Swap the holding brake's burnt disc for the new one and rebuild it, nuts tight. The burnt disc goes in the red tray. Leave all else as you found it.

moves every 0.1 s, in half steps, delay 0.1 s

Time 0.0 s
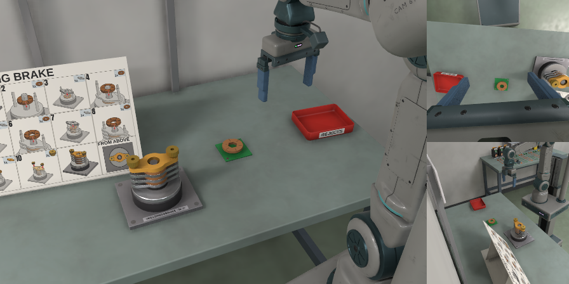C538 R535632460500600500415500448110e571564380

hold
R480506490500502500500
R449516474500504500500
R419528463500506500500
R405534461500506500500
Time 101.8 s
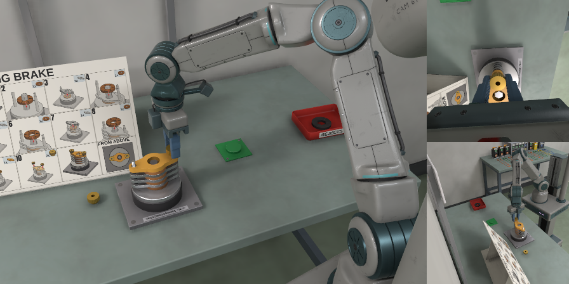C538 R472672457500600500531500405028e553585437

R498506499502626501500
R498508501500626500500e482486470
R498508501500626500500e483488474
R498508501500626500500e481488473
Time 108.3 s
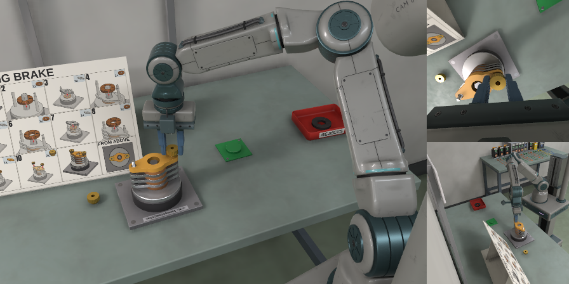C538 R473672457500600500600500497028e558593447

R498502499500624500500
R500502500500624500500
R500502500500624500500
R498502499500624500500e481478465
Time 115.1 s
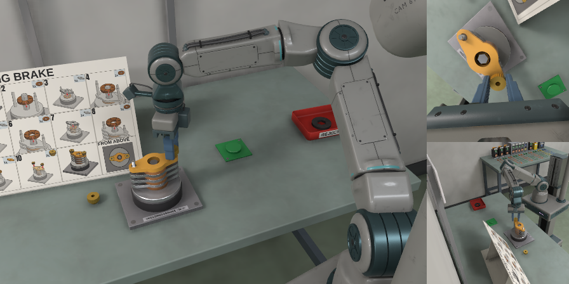C538 R473673457500600500516500599028e560606458

R501500498500624500500e491456466
R501500498500624500500
R501500498500624500500
R501500498500624500500e487460461
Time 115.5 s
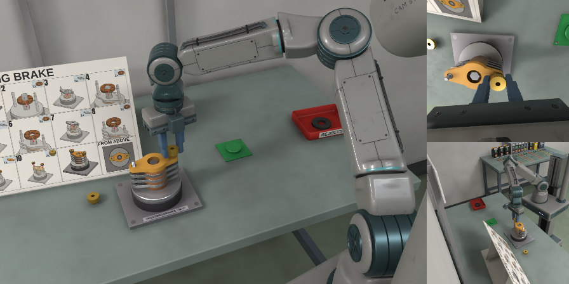C538 R473673457500600500591500540028e559597451

R501500498500624500500
R499500498500624500500
R499500498500624500500e480470461
R499500498500624500500
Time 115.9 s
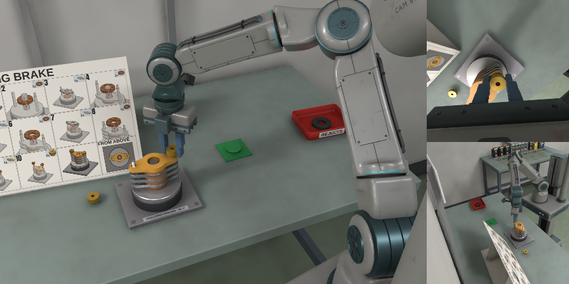C538 R473673457500600500589500453028e556589442

R499500498500624500500
R497500497500624500500
R496500499500622500500e481482467
R496500499500622500500
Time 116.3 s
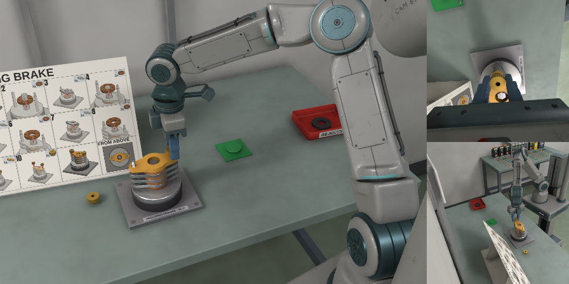C538 R472673457500600500519500402028e552583434

R496500501500624500500
R496500501500624500500
R498500501500624500500
R498500501500624500500e485490475
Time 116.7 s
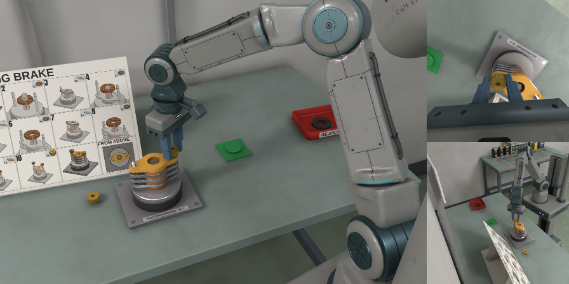C538 R473673458500600500435500424028e548580427

R498500501502624501500
R498500501502624501500
R498500501502624501500
R499500502500624500500
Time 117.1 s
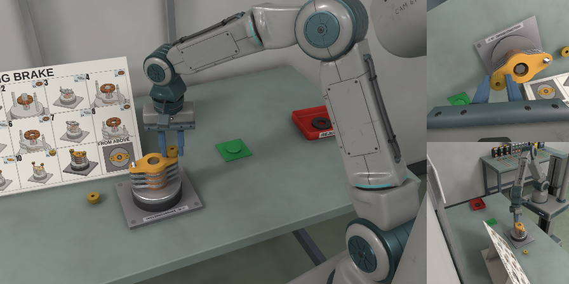C538 R473673458500600500400500503028e544578421

R499500502500624500500e487496481
R499500502500624500500
R499500502502624501500
R499500502502624501500
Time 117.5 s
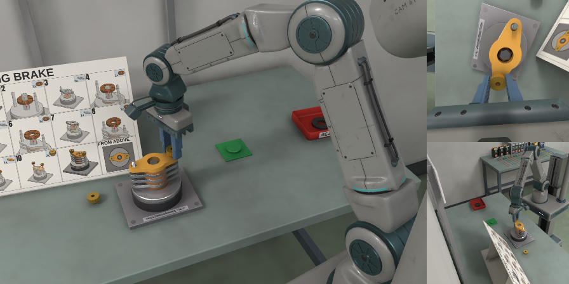C538 R473673458500600500440500580028e541577417

R502500501500618500500
R502500501500596500500
R502500501500568500516
R502500501500536500500
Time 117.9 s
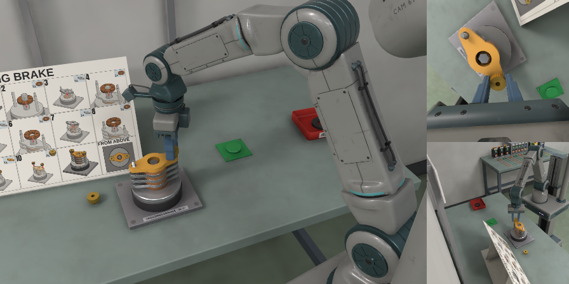C538 R473673457500600500518500598028e538576412

hold
R500500500500502500500
hold
hold
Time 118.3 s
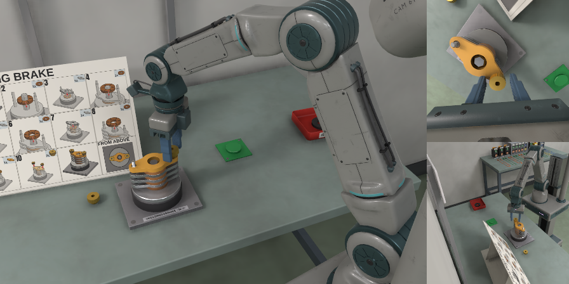C538 R473673457500600500534500594044e538576412

R500500500501450498500e509500513
R500500500500400500500
R500500500500378500500
R500500500500376500500
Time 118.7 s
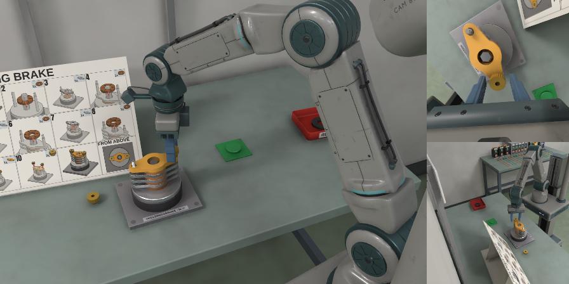C538 R474673458500600500489500599044e539576414

R500500500500376500500
R500500500500376500500
R501500498500376500500e520506525
R499500496500376500500
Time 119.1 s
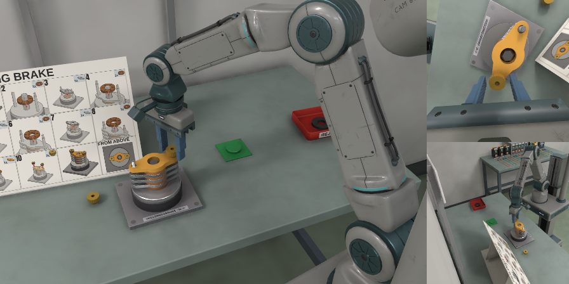C538 R473673458500600500415500553044e542577417

R502500501500376500500
R500500500500376500500
R500500500500376500500
R500500500500376500500e517512532
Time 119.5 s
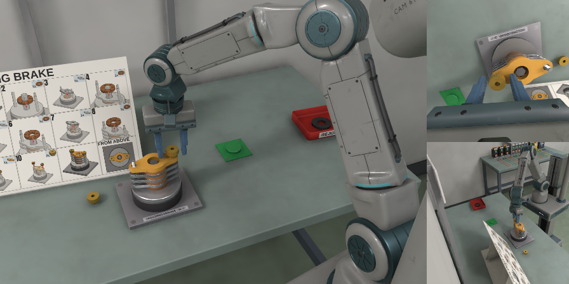C538 R472673458500600500406500467044e546578422

R500500500501376498500
R499500502501376498500
R500500500500376500500
R502500501498376499500e522520538
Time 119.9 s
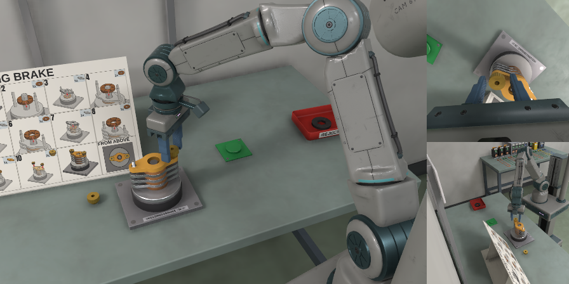C538 R472673457500600500467500406044e549581429

R502500501500378500500
R500500500500378500500
R501500498500376500500e519526541
R500500500500376500500
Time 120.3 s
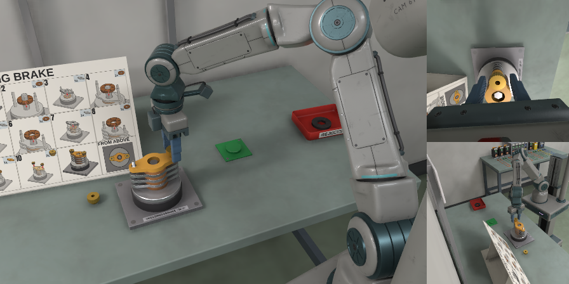C538 R472673457500600500553500415044e553585436

R501500502500376500500
R500500500500376500500e517536543
R498500499500376500500
R500500500500376500500
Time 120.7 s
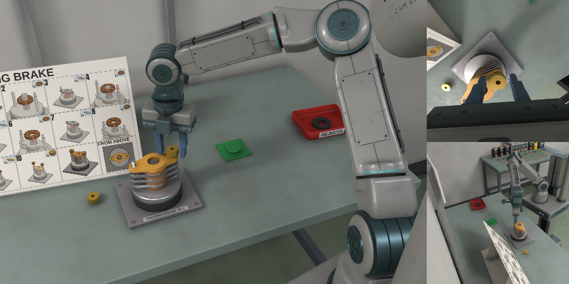C538 R473673456500600500599500489044e557591445

R501500498500376500500e511542539
R500500500500376500500
R499502502500378500500
R500502500500382500500e506544535
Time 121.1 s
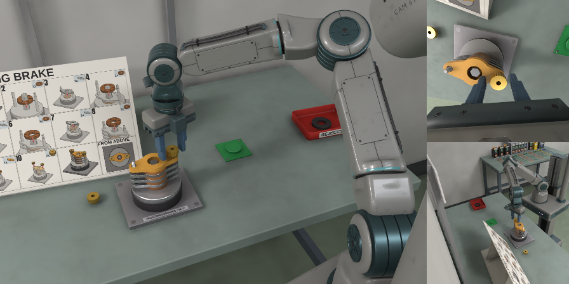C538 R473673457500600500578500563044e559600453

R501500498500404500500
R500500500500432500460
R501500498500464500460
R501500498500486500471
